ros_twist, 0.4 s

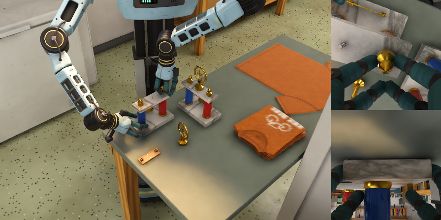R 351 -125 31, -41 67 -62, -85 -53 0, 91, tips 19 -52 130, 19 55 130, -19 34 132, -19 -36 132. L 306 0 155, 0 0 -100, -77 64 0, 15, tips 19 15 130, 19 -16 130, -19 -5 130, -19 4 130. Base. Camera 1320 -154 985, -73 11 -67, 15 99 0

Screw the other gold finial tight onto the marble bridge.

right_twist: {linear: {x: 0.000, y: 0.000, z: 0.000}, angular: {x: 0.00, y: 0.00, z: 0.00}}
right_gripper: {position: 0.077}
right_thumb: {thumb_x: 0.000, thumb_y: -0.008, thumb_z: 0.000}
right_index: {index_x: 0.000, index_y: 0.017, index_z: 0.000}
right_middle: {middle_x: 0.000, middle_y: 0.015, middle_z: 0.000}
right_ring: {ring_x: 0.000, ring_y: -0.012, ring_z: 0.000}
left_twist: {linear: {x: 0.008, y: -0.010, z: 0.000}, angular: {x: 0.00, y: 0.00, z: -0.73}}
left_gripper: {position: 0.000}
left_thumb: {thumb_x: 0.000, thumb_y: 0.000, thumb_z: 0.000}
left_index: {index_x: 0.000, index_y: 0.000, index_z: 0.000}
left_middle: {middle_x: 0.000, middle_y: 0.000, middle_z: 0.000}
left_ring: {ring_x: 0.000, ring_y: 0.000, ring_z: 0.000}
cmd_vel: {linear: {x: 0.000, y: 0.000}, angular: {z: 0.000}}
